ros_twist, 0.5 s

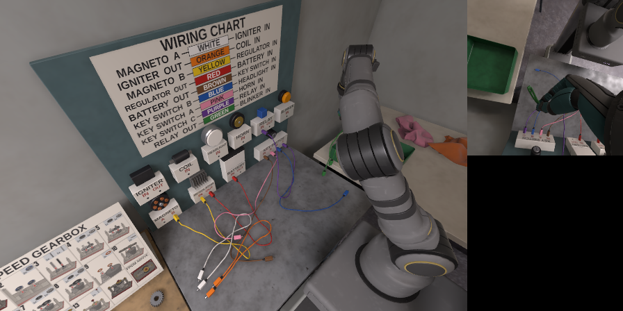R 411 -254 372, 54 -46 -71, -64 32 -70, 0, tips 12 35 105, 14 42 105, 5 38 53. Base. Camera 125 401 800, 60 -40 -69, -62 -78 -8

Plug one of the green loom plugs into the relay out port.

twist: {linear: {x: -0.022, y: 0.120, z: -0.079}, angular: {x: 0.09, y: 0.12, z: 0.01}}
gripper: {position: 0.000}
thumb: {thumb_x: 0.000, thumb_y: 0.000, thumb_z: 0.000}
index: {index_x: 0.000, index_y: 0.000, index_z: 0.000}
middle: {middle_x: 0.000, middle_y: 0.000, middle_z: 0.000}
cmd_vel: {linear: {x: 0.000, y: 0.000}, angular: {z: 0.000}}
